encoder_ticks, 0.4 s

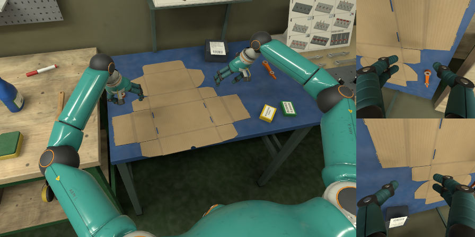R joints 107 59 -65 66 96 -79 -63, 685 -208 959, 24 26 -94, -10 97 24, 72, tips 0 -45 146, 12 44 147, -12 44 147. L joints 94 56 -41 74 80 -90 -56, 667 212 957, 26 -23 -94, 4 97 -23, 72, tips 0 45 145, 12 -44 147, -12 -44 146. Torso joints 401. Base. Camera 24 181 1608, 60 -17 -78, -23 -97 3
3267,2719,1305,2799,3144,1151,1331,72,0,-45,146,12,44,147,-12,44,147,3122,2683,1579,2885,2953,1020,1416,72,0,45,145,12,-44,147,-12,-44,146,401,0,0,2048

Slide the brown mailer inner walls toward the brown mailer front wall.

3206,2671,1303,2748,3096,1243,1293,72,0,-46,146,12,44,147,-12,44,147,3086,2631,1561,2793,2915,1094,1351,73,0,46,145,12,-45,147,-12,-45,146,401,0,0,2048
